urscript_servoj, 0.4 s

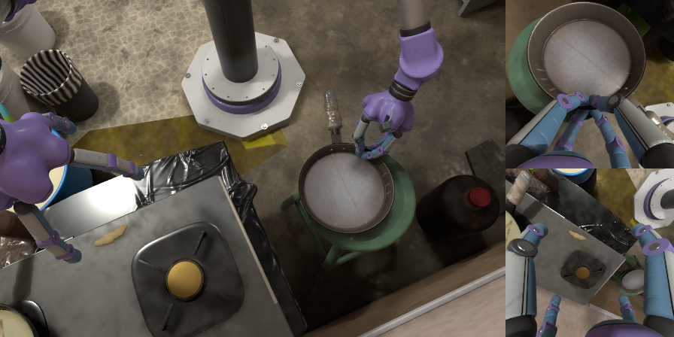R joints 35 7 75 131 142 33, 663 -322 869, 0 0 -100, 0 100 0, 195, tips 0 -110 179, 109 0 179, 0 109 179, -109 0 179. L joints 23 9 23 74 -46 57, 578 270 476, 38 -42 -82, 0 -89 46, 5, tips 0 9 178, 10 -2 179, -2 -16 176, -14 -3 176. Camera 889 -21 1411, -33 -1 -94, 20 98 -8
servoj([0.6073, 0.1268, 1.3077, 2.2870, 2.4747, 0.5708]) # right
rq_move(0) # right
set_thumb([0.000, -0.110, 0.179]) # right
set_index([0.109, 0.000, 0.179]) # right
set_middle([0.000, 0.109, 0.179]) # right
set_ring([-0.109, 0.000, 0.179]) # right
servoj([0.4010, 0.1655, 0.4020, 1.3002, -0.8022, 1.0032]) # left
rq_move(248) # left
set_thumb([0.000, 0.009, 0.178]) # left
set_index([0.010, -0.002, 0.179]) # left
set_middle([-0.002, -0.016, 0.176]) # left
set_ring([-0.014, -0.003, 0.176]) # left

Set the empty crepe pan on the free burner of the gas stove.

servoj([0.6062, 0.1271, 1.3102, 2.2861, 2.4766, 0.5696]) # right
servoj([0.3586, 0.1691, 0.4901, 1.2739, -0.8293, 1.0685]) # left
rq_move(255) # left
set_thumb([0.000, -0.005, 0.169]) # left
set_index([-0.011, 0.000, 0.165]) # left
set_middle([0.003, -0.002, 0.168]) # left
set_ring([0.000, 0.003, 0.168]) # left
